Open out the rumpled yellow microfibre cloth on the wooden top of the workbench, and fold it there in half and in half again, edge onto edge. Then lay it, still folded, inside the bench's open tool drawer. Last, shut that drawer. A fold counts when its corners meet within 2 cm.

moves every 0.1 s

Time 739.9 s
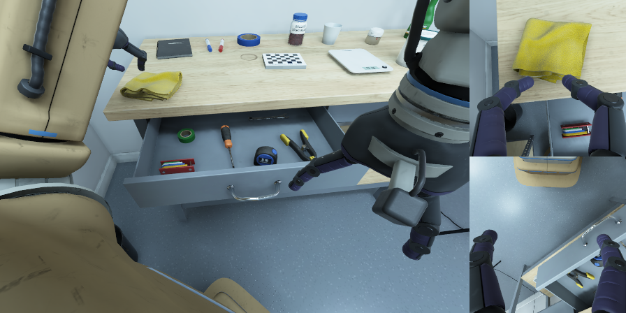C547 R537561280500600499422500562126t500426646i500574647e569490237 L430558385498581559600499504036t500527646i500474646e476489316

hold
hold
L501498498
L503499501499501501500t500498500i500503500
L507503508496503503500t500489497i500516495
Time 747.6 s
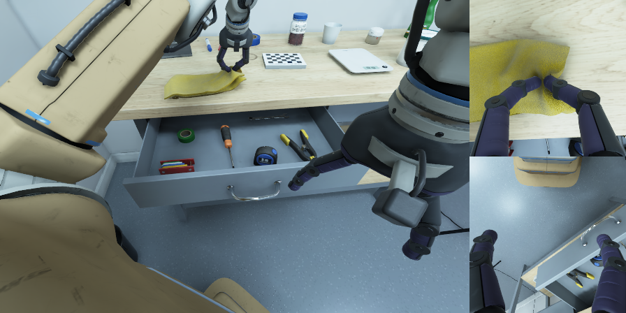C547 R536560280500600500422500562126t500426646i500574647e569490237 L501572414494591542600504507001t500502645i500484645e482512329

L534503501506500498500
L532503501505500498500
L526502500504501499500
L518501499504500499500
L510500498
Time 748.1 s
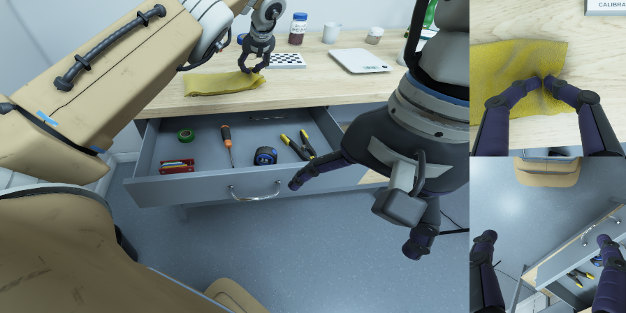C547 R536560280500600500422500562126t500426646i500574647e569490237 L517574415496587549600501507001t500502645i500484645e485519330

hold
L499498498
hold
hold
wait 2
L499499496
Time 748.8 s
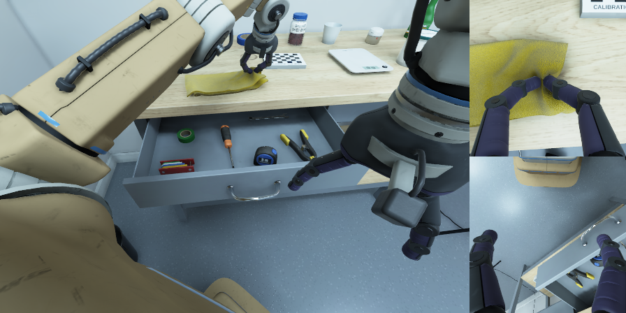C547 R536560280500600500422500562126t500426646i500574647e569490237 L518574416496587550600501507001t500502645i500484645e485520331

hold
hold
hold
L489489495
L480479494501501499500
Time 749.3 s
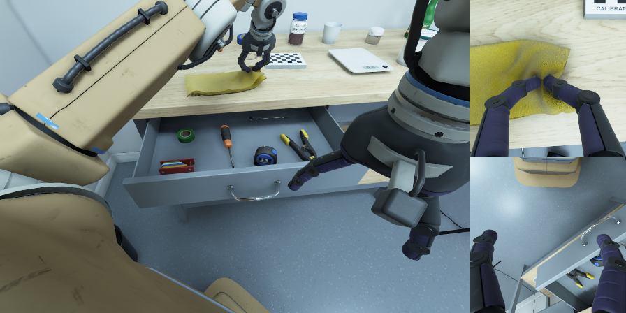C547 R536560280500600499422500562126t500426646i500574647e569490237 L515572415496586550600500507001t500502645i500484645e486517329

L475475492
L471476492
L466481492499500499500e496478490
L461487493498499498500
L458493493496499497500
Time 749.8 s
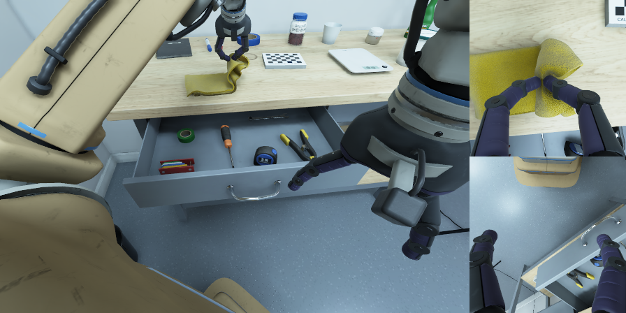C547 R536560280500600500422500562126t500426646i500574647e569490237 L497562413500587549600497506001t500502645i500484645e486504322

L456497493495499497500
L456499493496498497500
L455498493496498497500
L457497493496499497500
L456498493496499497500
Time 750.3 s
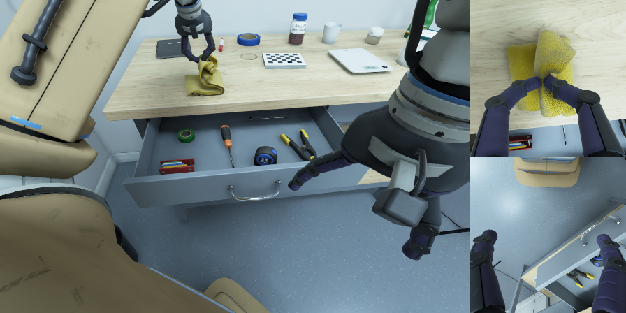C547 R536560280500600500422500562126t500426646i500574647e569490237 L475562410504590543599492509001t500502645i500484645e477498323

L456498493497499497500
L456498493498500497500
L456497493498500497500
L456497493498499497500
L455497493498499497500
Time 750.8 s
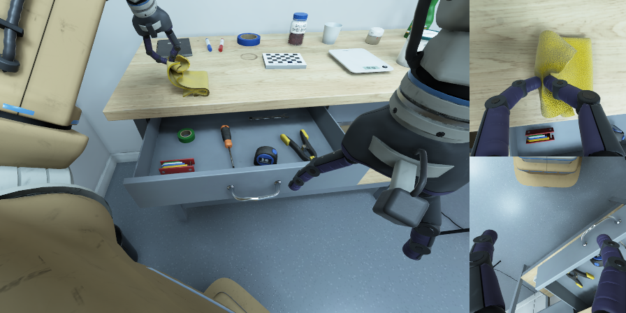C547 R537560280500600500422500562126t500426646i500574647e570490237 L449562407510592539598485510001t500502645i500484645e463494327

L456497493499500497500
L456497493499500497500e461498506
L457498493498499497500e459500504
L459499494498499497500
L460502494499500497500
